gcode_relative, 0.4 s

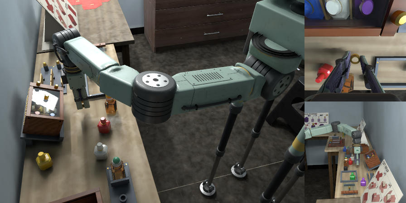R 667 -387 58, 1 0 -100, -29 -96 0, 25. Camera 804 322 699, -38 -62 -69, -85 52 0

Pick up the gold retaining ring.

G91 G1 X1.6 Y21.0 Z51.8 A0.0 B0.0 C0.0 S0.3
